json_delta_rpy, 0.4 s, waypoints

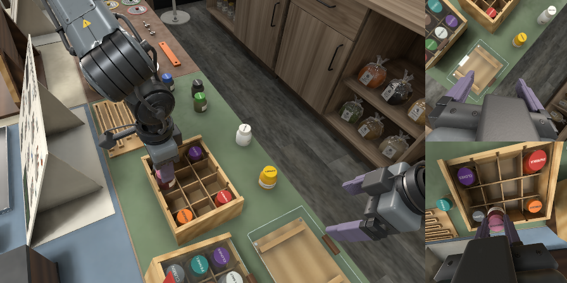R 423 -140 911, 0 0 -100, 69 73 0, 33. L 430 228 969, -11 -41 -91, -97 25 0, 94. Base. Camera 711 61 1415, -61 -19 -77, -31 95 1

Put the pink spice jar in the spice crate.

{"right": {"position": {"x": -0.2, "y": 0.3, "z": -8.7}, "rotation": {"roll": 0.0, "pitch": 0.0, "yaw": 0.1}, "grip": 0.00}, "left": {"position": {"x": -0.1, "y": 0.1, "z": 0.0}}, "base": {"forward": 0.0, "left": -0.1, "turn_left": 0.0}}
